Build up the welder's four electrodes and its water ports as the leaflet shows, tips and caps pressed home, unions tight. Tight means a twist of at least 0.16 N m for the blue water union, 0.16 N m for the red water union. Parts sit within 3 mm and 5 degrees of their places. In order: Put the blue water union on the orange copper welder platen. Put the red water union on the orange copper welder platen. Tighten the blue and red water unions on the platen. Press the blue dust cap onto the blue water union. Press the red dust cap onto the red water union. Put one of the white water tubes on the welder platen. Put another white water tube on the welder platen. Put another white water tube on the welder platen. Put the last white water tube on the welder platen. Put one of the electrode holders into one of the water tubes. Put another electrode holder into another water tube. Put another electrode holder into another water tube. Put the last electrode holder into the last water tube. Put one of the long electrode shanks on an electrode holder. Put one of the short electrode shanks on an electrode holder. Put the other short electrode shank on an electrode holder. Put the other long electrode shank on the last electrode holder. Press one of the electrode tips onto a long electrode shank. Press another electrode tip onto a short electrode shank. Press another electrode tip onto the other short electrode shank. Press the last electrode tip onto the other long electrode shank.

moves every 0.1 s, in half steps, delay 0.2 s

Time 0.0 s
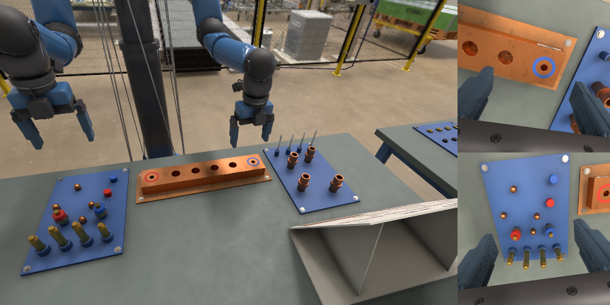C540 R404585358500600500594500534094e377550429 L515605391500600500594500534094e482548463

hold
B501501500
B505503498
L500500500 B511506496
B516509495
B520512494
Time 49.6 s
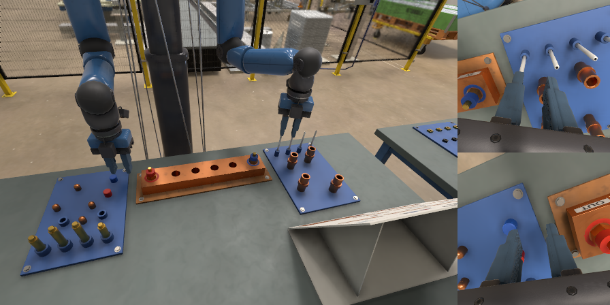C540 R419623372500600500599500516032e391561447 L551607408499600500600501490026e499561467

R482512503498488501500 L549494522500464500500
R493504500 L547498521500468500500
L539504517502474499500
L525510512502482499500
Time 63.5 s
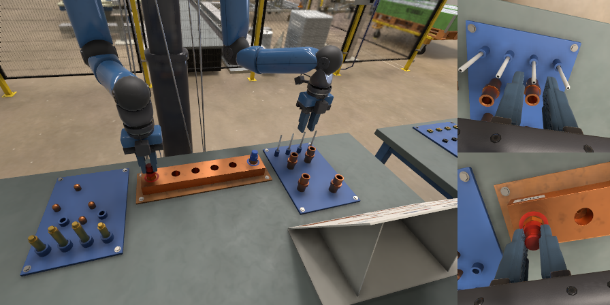C540 R443618369500600500597500526019e398561435 L565608415500600500597500526026e504561464

hold
hold
hold
R500510500 L502514496
R500502500502500499513 L502530496
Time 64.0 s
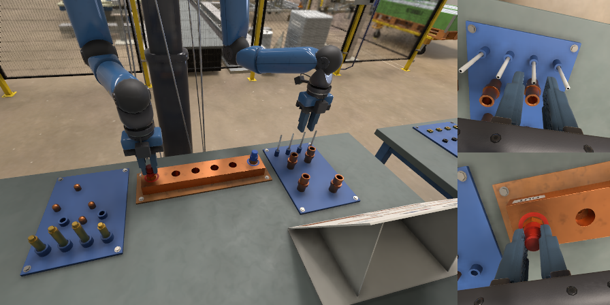C540 R443618369500600499597500526019e398561435 L565608415500600500597500526026e504561464

R500500500 L500542497
R502498499 L499548498
R506488484 L500540500
R509476464 L500526500499500498474
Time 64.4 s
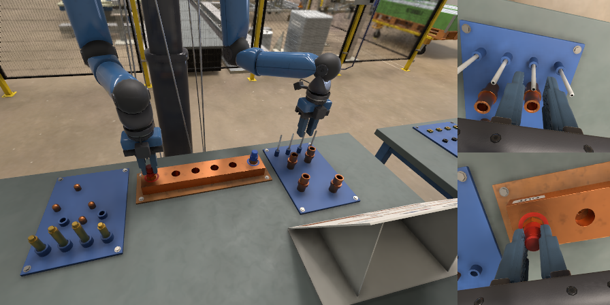C540 R443618369500600500597500526022e398561435 L566615414500600500597500526026e503561464

R512470448500500500496 L500512500
R513472435
R498482431 L500500500
R476490431
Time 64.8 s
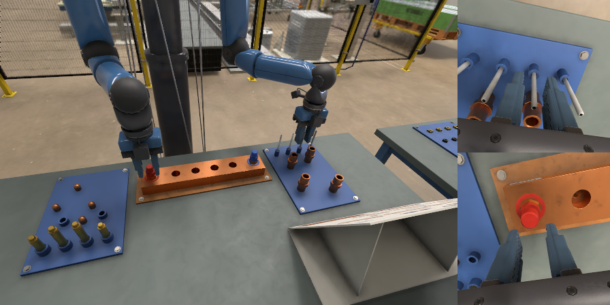C540 R445613360500600500597500526032e403559425 L565620414500600500597500526023e503561464

R452494428
R435494424
R427494424
R426496425
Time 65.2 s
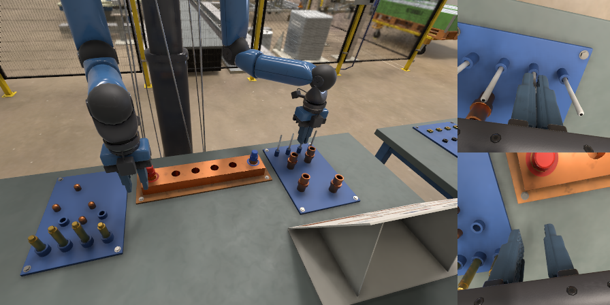C540 R438611344500600501597499526028e404556415 L566620414500600500597500526005e503561464

R428496428
R433496435
R450496452
R467496470
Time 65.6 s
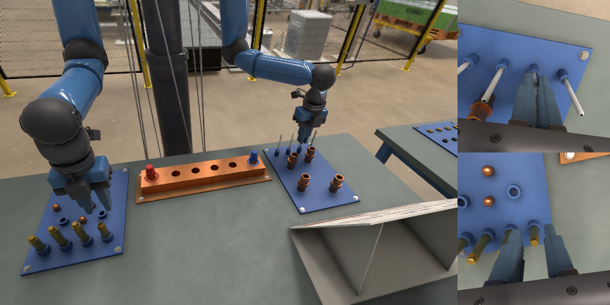C540 R422610328501600501597499526028e402552403 L565620414500600500597500526005e503561464

R484498487
R496498498
hold
hold
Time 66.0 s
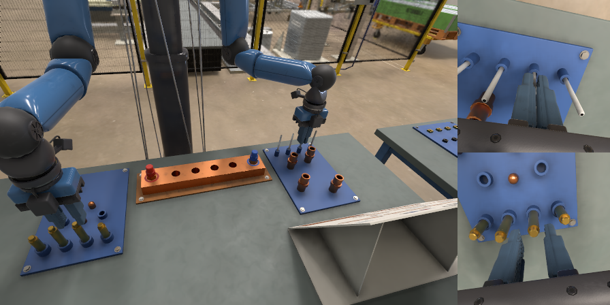C540 R416610322500600500597499526028e401550400 L565620414500600500597500526005e503561464

R500500500
hold
L500488500
L500466500
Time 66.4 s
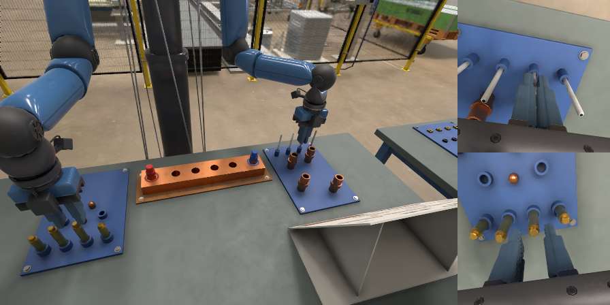C540 R416610322500600500597500526028e401550400 L565620414500600500597500526005e503561464

L489448505
L469438512
L442450518501500502500
L416474522
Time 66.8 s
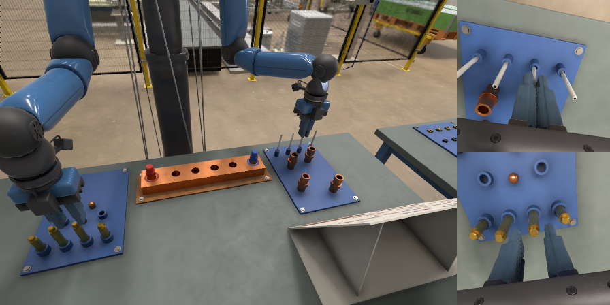C540 R416610322500600500597500526028e401550400 L563610415501600500597499526005e501561466

L397492513
L393500494
L395502476
L398502462
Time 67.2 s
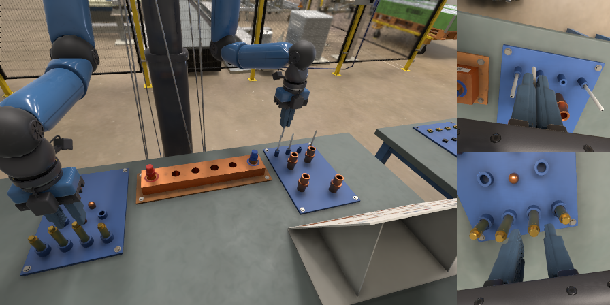C540 R416610322500600500597500526028e401550400 L542606417501600500597499526005e490560477

L402502454
L401504449
L402504447
L403502446
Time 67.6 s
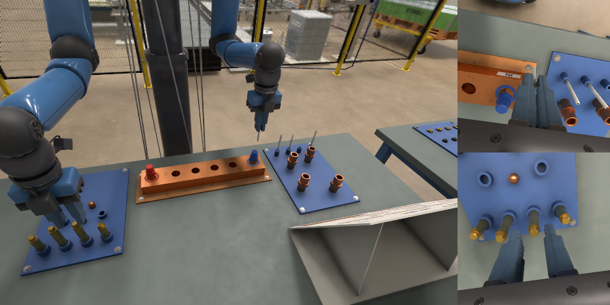C540 R416610322500600500597500526028e401550400 L520607408501600500597499526005e493560482

L403502446
L405502444
L404502443
L404502443
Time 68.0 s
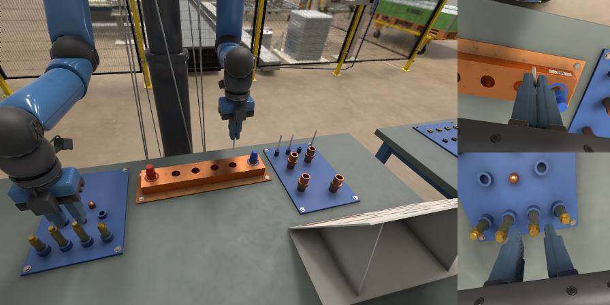C540 R416610322500600500597500526028e401550400 L498607396501600501597499526005e497561474

L405500444
L405500444
L405504444
L407508448
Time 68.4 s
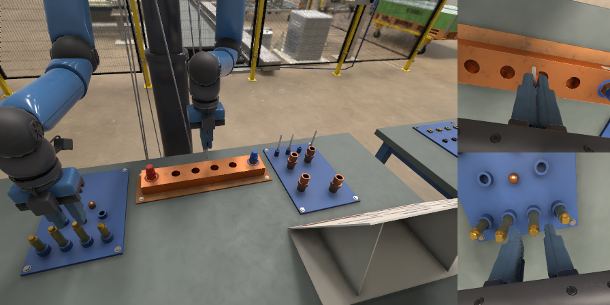C540 R416610322500600500597500526028e401550400 L478608384501600500597499526005e495561460

L424510458
L449514469
L474512484
L491506494
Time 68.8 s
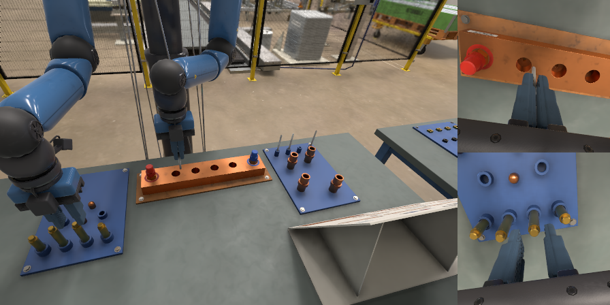C540 R416610322500600500597500526028e401550400 L461610374501600501597499526005e489558449

hold
hold
hold
L498510501
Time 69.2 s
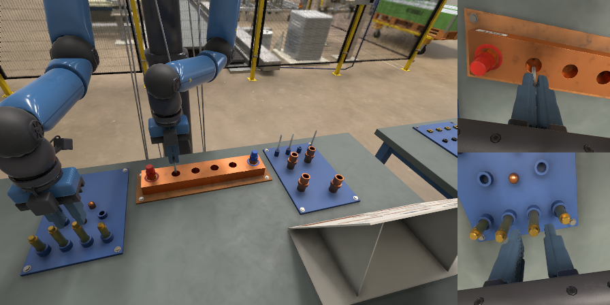C540 R416610322500600500597500526028e401550400 L460611374500600500597499526005e489558448

L498522504
L500530503498500501500
L500530500
L500524500
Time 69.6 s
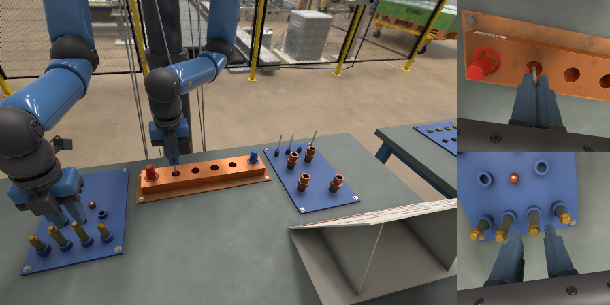C540 R416610322500600500597500526028e401550400 L460615374500600500597500526005e489558449

L500518500
L500516500
L500514500
hold
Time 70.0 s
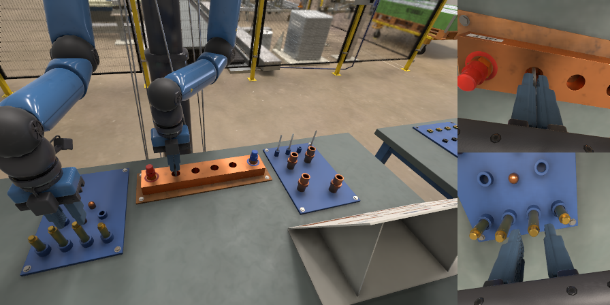C540 R416610322500600500597500526028e401550400 L460620374500600500597500526005e489558449

hold
L500500500500500500525
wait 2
R500500500
hold
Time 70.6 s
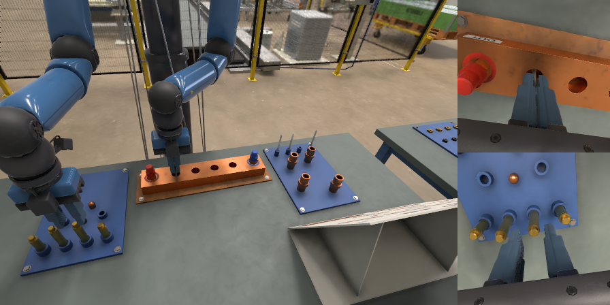C540 R416610322500600500597500526028e401550400 L460621374500600500597500526009e489558449

hold
L498500504
L495500521
L493498539500500500496
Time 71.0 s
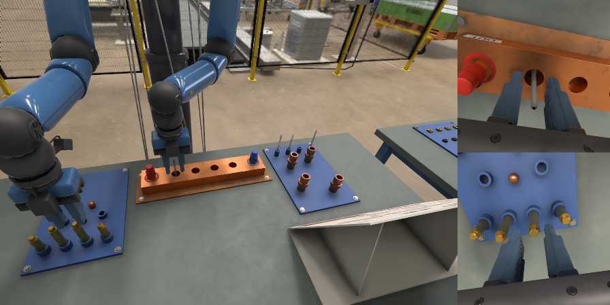C540 R416610322500600500597500526028e401550400 L460621374500600500597500526030e489558449

L506496554
L525492560
L553488558
L578484553
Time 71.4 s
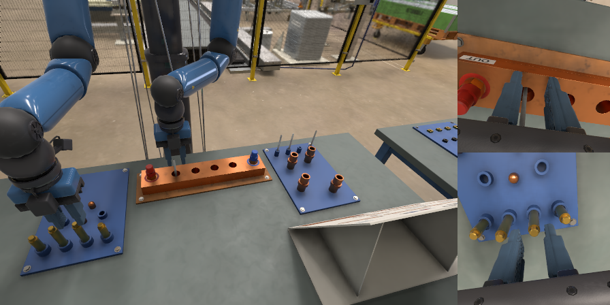C540 R416610322500600500597500526028e401550400 L461620385500600500597500526026e493560459

L593482542
L599482533
L603482528
L603482525
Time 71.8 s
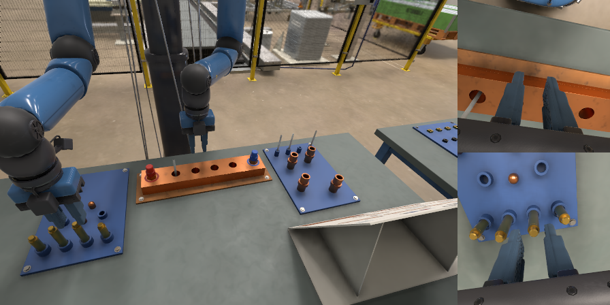C540 R416610322500600500597500526028e401550400 L481616395499600500597501526026e498561473

L604482523
L606482523
L605480522
L605482522
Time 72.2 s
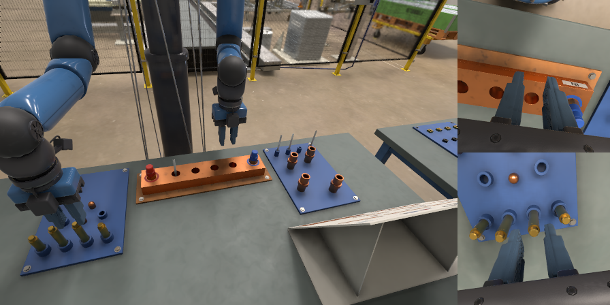C540 R416610322500600500597500526028e401550400 L504612400499600499597501526026e496560480

L607482520
L607482520
L604486520
L596490518
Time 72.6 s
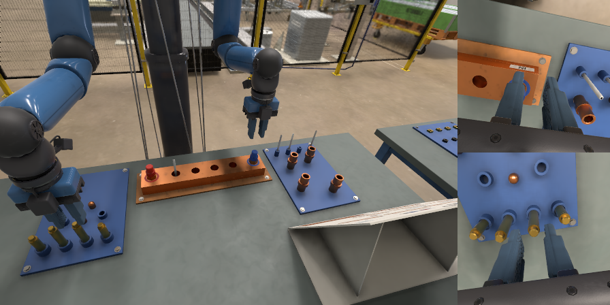C540 R416610322500600500597500526028e401550400 L527608405499600499597501526026e493561477

L571500514
L546508507
L522506504
hold
